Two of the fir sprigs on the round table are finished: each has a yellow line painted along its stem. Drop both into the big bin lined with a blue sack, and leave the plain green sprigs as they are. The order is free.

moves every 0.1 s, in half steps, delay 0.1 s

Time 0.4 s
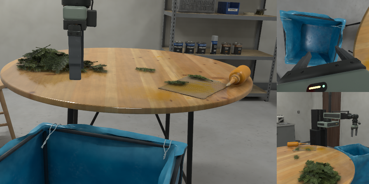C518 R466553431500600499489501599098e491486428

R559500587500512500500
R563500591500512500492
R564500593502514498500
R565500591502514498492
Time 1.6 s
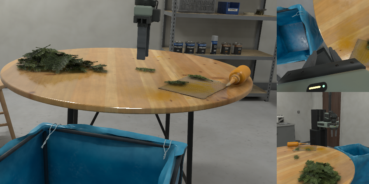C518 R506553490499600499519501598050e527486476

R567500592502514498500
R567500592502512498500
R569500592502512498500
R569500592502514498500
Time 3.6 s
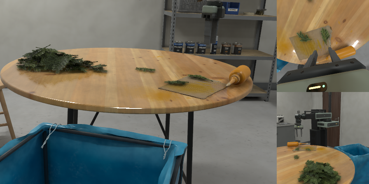C518 R577553582499600499562501579046e583486557

R511500511502502498500
R504500504
hold
hold
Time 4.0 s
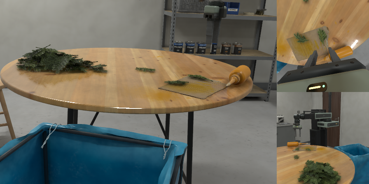C518 R579553584500600500563500578046e586486560

hold
R498504500
R500516500e500516500
R500530500e500532500
R500546500e500540500
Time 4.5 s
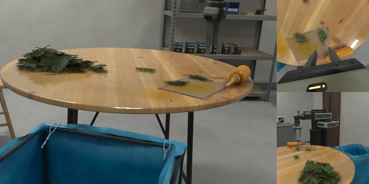C518 R579556584500600500563500578046e586489560

R500556500e500544500
R500560500e500546500
R500558500e500544500
R500556500e500544500
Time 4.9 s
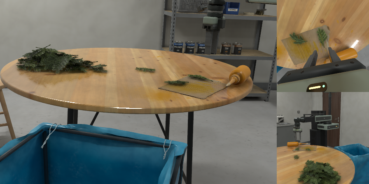C518 R579565584500600500563500578046e586496560

R500558500e500544500
R500558500e500544500
R500554500e500544500
R500544500e500544500
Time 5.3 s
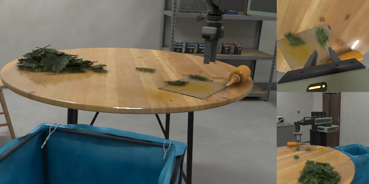C518 R579575584500600500563500578046e586506560

R500528500e500530500
hold
hold
hold
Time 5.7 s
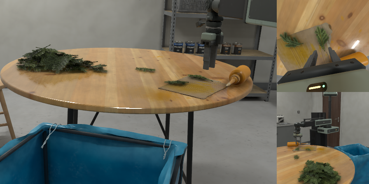C518 R579580584500600500563500578046e586513560

hold
R506500497500492500500
R515500494500482500500
R519500492500478500500
R517500492500480500500
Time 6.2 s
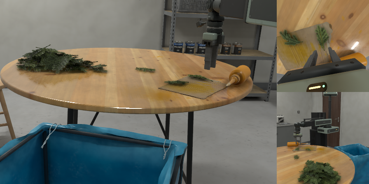C518 R580580584500600500558500582046e587512560

R511500495498488500500
R504500498
R500500500500500500500
hold
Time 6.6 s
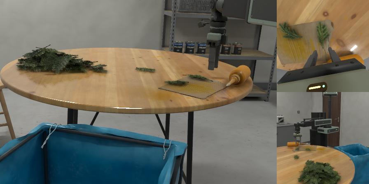C518 R583580583500600499550500587046e589512559

R500502500
R500510500e500512500
R500526500e500526500
R500540500e498538500
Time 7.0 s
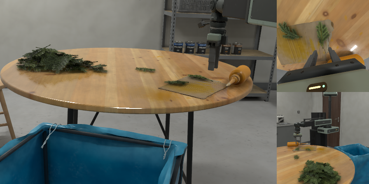C518 R583580583500600500550500587046e589513559

R500546500e500544500
R500538500e500538500
R500524500e500524500
hold
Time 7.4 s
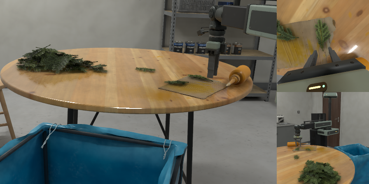C518 R583589583500600500550500587046e589522559

hold
hold
hold
hold
R500502500
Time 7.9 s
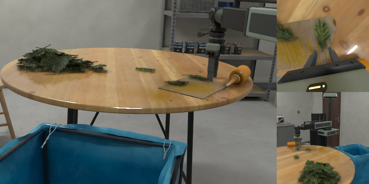C518 R583590583500600500550500587046e589523559

R500506500
R500508500
R498508500
R498508500
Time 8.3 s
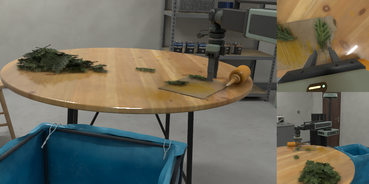C518 R583591583500600500550500587046e589524559

R500508500
R500508500
R500508500
R500506500
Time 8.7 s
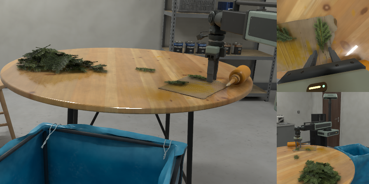C518 R583593583500600500550500587046e589526559

R500504500
R500504500
R500500500
hold
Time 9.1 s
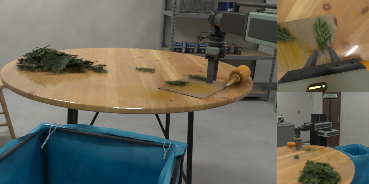C518 R583594583500600500550500587046e589527559

hold
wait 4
R500498500
hold
R500498500
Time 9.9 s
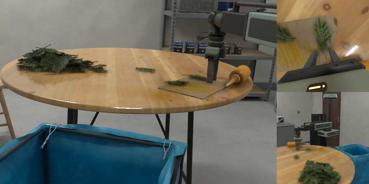C518 R583594583500600500550500587046e589527559

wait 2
R500498500500500500460
R500498500500500500460
R500500500500500500460
hold
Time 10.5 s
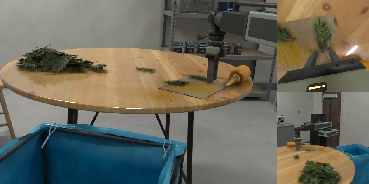C518 R583594583500600500550500587046e589527559

R500500500500500500460
hold
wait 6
R500494500
R500482500e500482500
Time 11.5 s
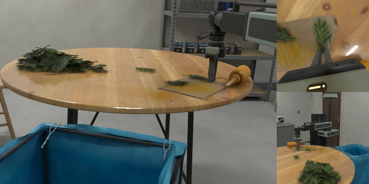C518 R583594583500600500550500587014e589527559

R500466500e500468500
R500452500e500458500
R500444500e500454500
R500442500e500456500
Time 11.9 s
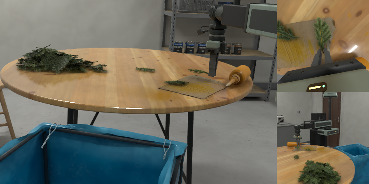C518 R583586583500600500550500587014e589520559

R500444500e500456500
R498448500e500456500
R498462500e500462500
R500482500
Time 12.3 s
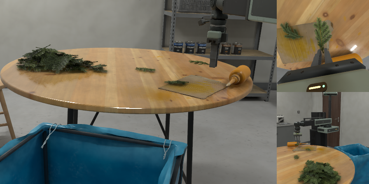C518 R583576583500600500550500587014e589510559

hold
hold
hold
R479500486
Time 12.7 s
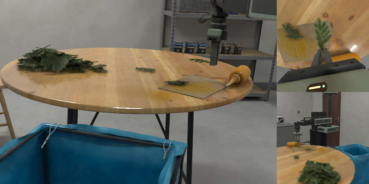C518 R583575583500600500550500587014e589508559

R457500469
R437498451
R426500440
R419500431
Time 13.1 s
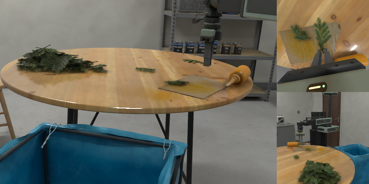C518 R573575575500600500550500587014e582508553

R419500429
R419498427
R420498425
R422500423
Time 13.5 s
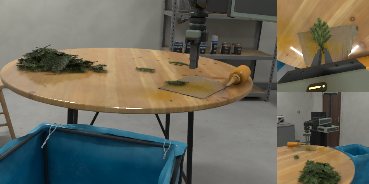C518 R556575559501600500550499587014e568508538

R422500421
R424500419
R424500417
R429500416
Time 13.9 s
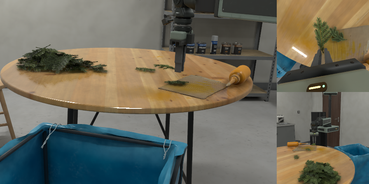C518 R539575541501600500550499587014e555508523

R431500414
R431500412
R433500412
R435500411
